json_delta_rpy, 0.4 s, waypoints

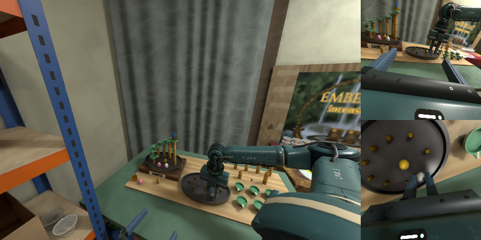R 339 -422 52, 0 0 -100, -94 -35 0, 21. L 344 -156 111, 33 -94 7, -94 -34 0, 110. Base. Head -38 18. Camera 103 -57 529, 75 -58 -31, -61 -79 0

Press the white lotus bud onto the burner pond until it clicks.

{"right": {"position": {"x": -0.1, "y": 0.3, "z": -7.8}, "rotation": {"roll": 0.0, "pitch": 0.2, "yaw": 0.0}, "grip": 0.11}, "left": {"position": {"x": 0.1, "y": -0.1, "z": -0.1}}}
